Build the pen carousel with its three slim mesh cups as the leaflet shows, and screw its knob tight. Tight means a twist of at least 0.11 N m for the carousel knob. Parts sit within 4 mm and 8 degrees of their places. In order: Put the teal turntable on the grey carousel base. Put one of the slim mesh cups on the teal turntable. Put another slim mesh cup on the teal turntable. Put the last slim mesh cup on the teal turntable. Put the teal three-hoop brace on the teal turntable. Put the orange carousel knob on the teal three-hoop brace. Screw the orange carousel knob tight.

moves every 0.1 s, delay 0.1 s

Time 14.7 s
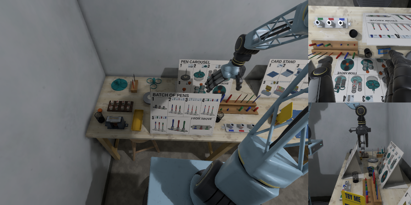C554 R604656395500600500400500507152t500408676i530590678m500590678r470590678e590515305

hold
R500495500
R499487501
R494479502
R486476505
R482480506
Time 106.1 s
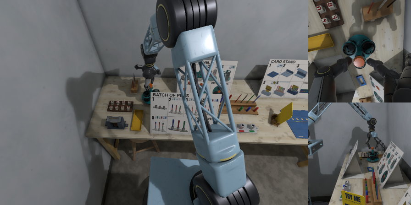C554 R492683425501600500525500597043t500465676i530624657m500531678r470624657e519538342

R500500500500456501500
R500499500500456500500
R500500499500455500500
R500500499500455500500
R501500499500456500500
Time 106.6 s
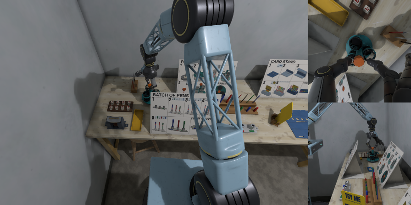C554 R492683425500600500446500584043t500465676i530624657m500531678r470624657e529538346

R500500500500456500500
R500500500499456500500
R500499500499456500500
R501499500500456500500t500501500
R500500499500456500500t500505500m500496501
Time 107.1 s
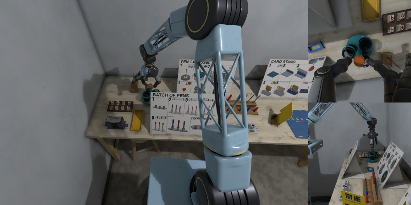C554 R492683425500600500402500519043t500465676i530624657m500531678r470624657e539540349

R500501499500456500500t500508499m500493500
R501501500500469500500t500506500m500495500
R501500500500486500500t500505500m500494500
Rt500505500m500499500
Rt500501499m500497499
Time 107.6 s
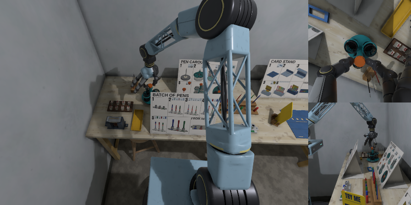C554 R492683425500600500409500458031t500472676i530624657m500526679r470624657e547542352

Rt500504498i500497503m500493497r500497503
R500500500500514501500t500507497i500493506m500488496r500493506
R500499500500531500500i500493506r500493506
R500499500500542500500t500507498i500492506r500492506
R499499500500544500500i500492506r500492506
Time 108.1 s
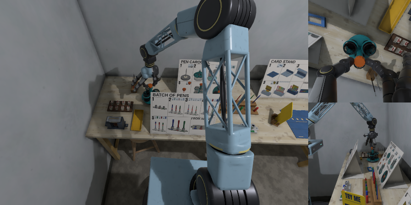C554 R492683425500600500402500478028t500473675i530619662m500525678r470619662e544541351

R500499500500544500500i500492506r500492506
R500499500500545500500i500492505r500492505
R500499500500545500500i500492505r500492505
R500499500500544500500i500492505r500492505
R500499500500544500500i500492505r500492505
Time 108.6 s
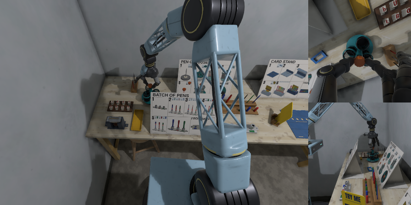C554 R492683425500600500418500557028t500473675i530607670m500524678r470607670e534539348

R500499500500544500500i500492504r500492504
R500500500500544500500
R500500501500544500500
R501499501500544499500i500497501r500497501
R501499500500544499500
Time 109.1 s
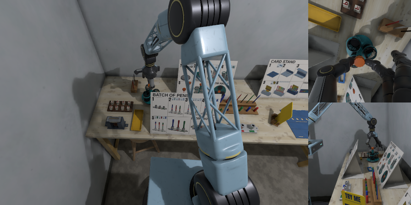C554 R492683425499600500492500600028t500473675i530597675m500524678r470597675e522538343

R500500500501545500500
R501499500501545500500
R501499500500544500500
R501500500500544500500
R501499500500544500500
